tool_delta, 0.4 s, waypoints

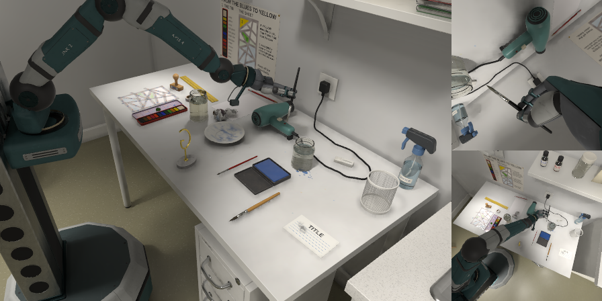R 212 505 1025, 91 9 -41, 34 42 84, 3, tips 16 37 124, 24 54 126, 7 55 125. Base. Camera 717, 0 58 81, 100 -1 0

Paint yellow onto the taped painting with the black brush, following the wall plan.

R513483570508505504497t501515495i498493497m499493497 B500500500
